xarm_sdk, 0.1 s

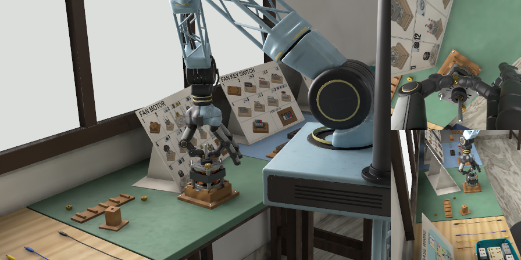R 551 -310 918, 0 0 -100, -97 -26 0, 6, tips 0 -16 155, 30 103 173, 0 14 157, -30 103 172. Base. Camera -184 1257 1524, 42 -86 -29, -90 -42 -6
arm.set_servo_cartesian([550.6, -309.7, 917.7, -179.9, 0.2, -74.8])
arm.set_gripper_position(34)
arm.move_thumb(0.0, -15.8, 154.6)
arm.move_index(30.3, 102.9, 172.5)
arm.move_middle(0.0, 13.5, 157.0)
arm.move_ring(-30.3, 103.1, 172.2)
base.move(0.0, 0.0, 0.0)

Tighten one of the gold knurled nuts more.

arm.set_servo_cartesian([548.7, -307.8, 916.6, -179.8, 0.2, -74.9])
arm.set_gripper_position(3)
arm.move_thumb(0.0, -15.8, 155.6)
arm.move_index(30.3, 111.9, 166.5)
arm.move_middle(0.0, 12.5, 158.0)
arm.move_ring(-30.3, 112.1, 166.2)
